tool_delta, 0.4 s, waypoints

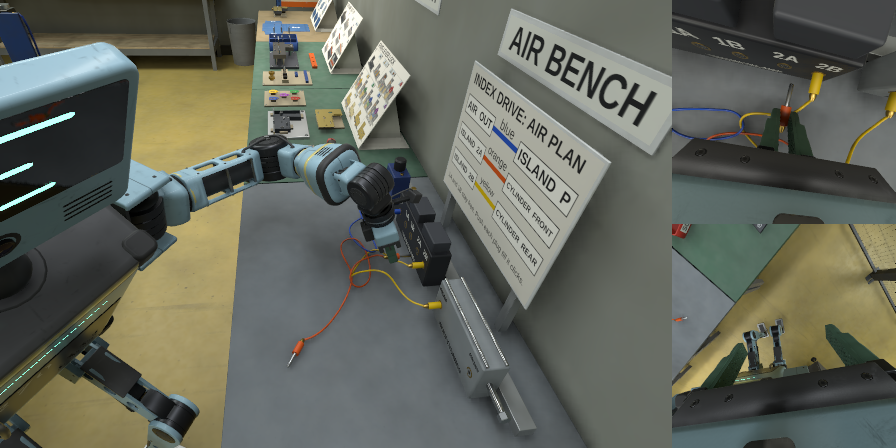R -257 295 -22, 0 100 0, -39 0 -92, 110. L 155 614 636, 33 94 6, 13 1 -99, 12. Base. Camera 672, 3 64 77, 100 -4 0

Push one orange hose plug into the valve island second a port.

R500500500 L507493502500500500488 B500500500
